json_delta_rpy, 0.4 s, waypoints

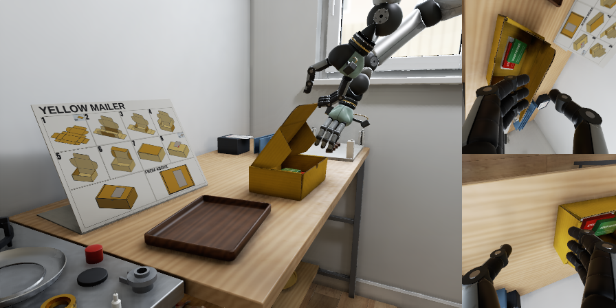R 624 -144 939, 30 30 -91, -9 95 29, 89, tips 0 -53 145, 23 53 147, 0 53 147, -23 53 147. L 588 97 1121, 67 -2 -74, 70 37 62, 31, tips 0 25 145, 23 -24 147, 0 -24 147, -23 -23 147. Base. Camera 285 968 1138, 54 -81 -20, -83 -56 -1

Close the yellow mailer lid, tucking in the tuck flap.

{"right": {"position": {"x": 21.5, "y": 18.9, "z": -12.7}, "rotation": {"roll": 2.8, "pitch": 17.2, "yaw": 3.6}, "grip": 0.84, "thumb": {"thumb_x": 0.0, "thumb_y": -8.7, "thumb_z": -0.1}, "index": {"index_x": 0.0, "index_y": 6.4, "index_z": -0.1}, "middle": {"middle_x": 0.0, "middle_y": 6.8, "middle_z": -0.1}, "ring": {"ring_x": 0.0, "ring_y": 7.2, "ring_z": -0.1}}, "left": {"position": {"x": 4.5, "y": -15.7, "z": 10.5}, "rotation": {"roll": 13.5, "pitch": 8.4, "yaw": -12.9}, "thumb": {"thumb_x": 0.0, "thumb_y": 0.7, "thumb_z": -0.1}, "index": {"index_x": 0.0, "index_y": -0.1, "index_z": -0.1}, "middle": {"middle_x": 0.0, "middle_y": 0.1, "middle_z": 0.0}, "ring": {"ring_x": 0.0, "ring_y": -0.1, "ring_z": 0.0}}, "base": {"forward": 0.0, "left": -0.1, "turn_left": 0.0}}
